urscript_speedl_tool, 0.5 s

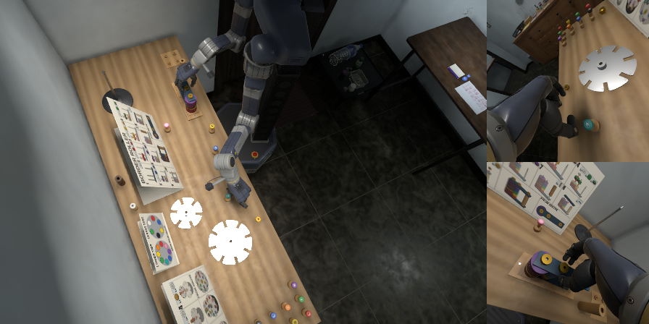R -112 1247 845, 1 100 0, -93 1 -38, 31, tips 15 23 125, 24 71 125, 6 69 125, -10 41 59, -22 40 53. L 133 1282 306, 0 100 0, -69 0 72, 28, tips 16 -17 107, 16 -77 108, 6 -43 74, -10 -40 66, -21 -39 59. Base. Camera 1393, 12 93 35, 99 -13 0

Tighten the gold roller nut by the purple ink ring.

speedl(in_tool([-0.001, 0.002, -0.002, 0.00, 0.00, -1.97]), a=5) # right
rq_move(170) # right
set_thumb([0.000, 0.000, 0.000]) # right
set_index([-0.001, -0.002, 0.000]) # right
set_middle([0.002, 0.000, 0.000]) # right
set_ring([0.000, -0.001, 0.012]) # right
set_little([-0.001, -0.001, 0.007]) # right
speedl(in_tool([0.000, 0.000, 0.000, 0.00, 0.00, 0.00]), a=5) # left
rq_move(180) # left
set_thumb([0.000, 0.000, 0.000]) # left
set_index([0.000, 0.000, 0.000]) # left
set_middle([0.000, 0.000, 0.000]) # left
set_ring([0.000, 0.000, 0.000]) # left
set_little([0.000, 0.000, 0.000]) # left
set_base([0.000, 0.000, 0.000])
